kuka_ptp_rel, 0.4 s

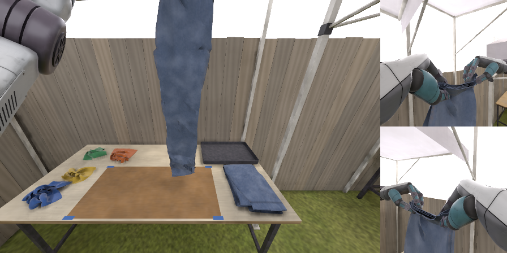R joints 148 15 -131 28 9 57 167, 807 -71 1919, 20 77 -61, 75 28 60, 1, tips 15 45 154, 26 64 155, 6 67 156. L joints 129 14 -43 29 97 -69 5, 806 70 1919, 19 -77 -61, -76 28 -59, 1, tips 20 -44 154, 31 -65 155, 6 -64 155. Torso joints 564. Base. Head 0 24. Camera 128 1 1578, 91 0 -41, 0 -100 0

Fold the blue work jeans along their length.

R: PTP_REL {A1 -0.14, A2 -0.15, A3 0.01, A4 -0.33, A5 0.01, A6 0.14, A7 0.02}
R: GRIP(0.0)
L: PTP_REL {A1 0.07, A2 -0.09, A3 0.03, A4 -0.31, A5 0.03, A6 -0.03, A7 -0.20}
L: GRIP(0.0)
SET_base({forward -2.2, left 5.3, turn_left 0.00})
